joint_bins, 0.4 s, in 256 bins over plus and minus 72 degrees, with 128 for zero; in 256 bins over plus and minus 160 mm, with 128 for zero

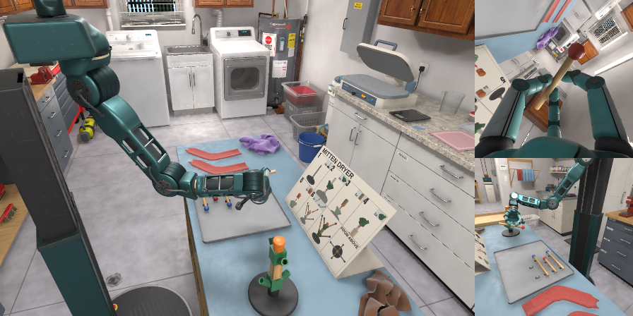R joints 44 28 75 39 -96 -103, 539 -155 215, 54 81 -22, -12 34 93, 19, tips 0 -10 153, 18 11 152, -18 11 153. Torso joints 806. Base. Camera 7 -872 834, 45 73 -52, 85 -52 1

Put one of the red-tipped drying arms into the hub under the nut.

139 129 126 142 122 148 7 128 128 128 128 128 128 128 128 128 128 128 128 128
